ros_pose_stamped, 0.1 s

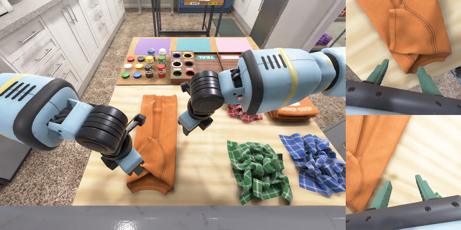R 465 -72 852, 18 1 -98, 62 -77 11, 55. L 342 128 842, 4 0 -100, -69 -72 -3, 66. Base. Head 0 53. Camera 199 0 1273, 61 0 -80, 0 -100 0
right_pose: {position: {x: 0.4648, y: -0.0716, z: 0.8522}, orientation: {x: 0.938, y: 0.335, z: 0.088, w: 0.025}}
right_gripper: {position: 0.0548}
left_pose: {position: {x: 0.3416, y: 0.1276, z: 0.8424}, orientation: {x: -0.928, y: 0.372, z: -0.017, w: 0.007}}
left_gripper: {position: 0.0658}
base: {forward: 0.0000, left: 0.0000, turn_left: 0.000}
head: {pan: 0.000, tilt: 0.921}

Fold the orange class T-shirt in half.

right_pose: {position: {x: 0.4330, y: -0.0713, z: 0.8509}, orientation: {x: 0.913, y: 0.399, z: 0.075, w: 0.028}}
left_pose: {position: {x: 0.3337, y: 0.1281, z: 0.8405}, orientation: {x: -0.902, y: 0.431, z: -0.020, w: 0.012}}
left_gripper: {position: 0.0638}
base: {forward: 0.0000, left: 0.0001, turn_left: 0.000}
